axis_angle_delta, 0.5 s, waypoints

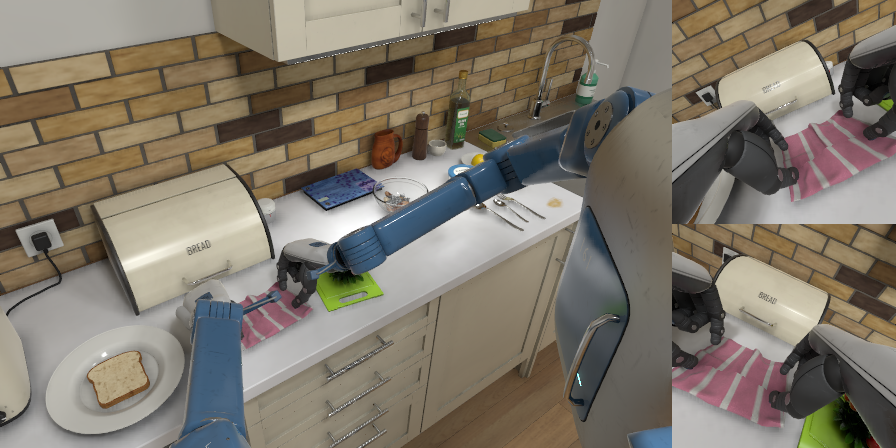R 658 -408 939, 33 4 -94, 72 -66 22, 20, tips 22 36 177, 22 95 178, 9 62 106, -14 57 94, -31 56 84. L 765 -280 939, -1 -33 -94, -72 66 -22, 21, tips 21 -36 177, 22 -95 178, 8 -61 105, -14 -57 94, -30 -56 84. Camera 370 439 1765, 16 -80 -58, -98 -19 -2

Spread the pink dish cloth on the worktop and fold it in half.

right position: 0.4 -0.6 -0.5; rotation: -0.90 -0.40 -0.15 0.5; gripper: 2.0; thumb: -0.3 0.0 -0.1; index: 0.0 0.0 0.0; middle: 0.0 0.0 0.0; ring: 0.0 0.0 0.0; little: 0.1 0.0 0.0
left position: 0.6 -0.5 -0.3; rotation: -0.36 -0.90 0.24 0.4; gripper: 2.0; thumb: -0.2 -0.1 0.0; index: 0.0 0.0 0.0; middle: -0.1 0.0 0.0; ring: 0.0 0.0 0.0; little: 0.0 0.0 0.0
